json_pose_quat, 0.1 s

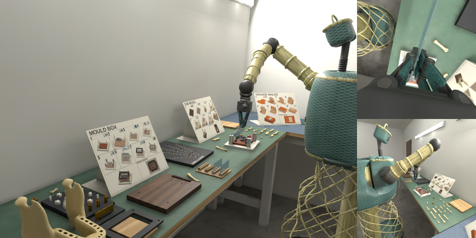R 551 44 1043, 0 0 -100, 99 -11 0, 3. Base. Camera 244 1921 1487, 36 -91 -22, -93 -37 4
{"arm": {"position": [0.551, 0.044, 1.043], "rotation": [0.001, -0.743, -0.669, -0.001], "gripper": 0.003}, "base": [0.000, 0.000, 0.000]}

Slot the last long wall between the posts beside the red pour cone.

{"arm": {"position": [0.539, -0.011, 1.043], "rotation": [0.001, -0.740, -0.672, -0.001], "gripper": 0.000}}
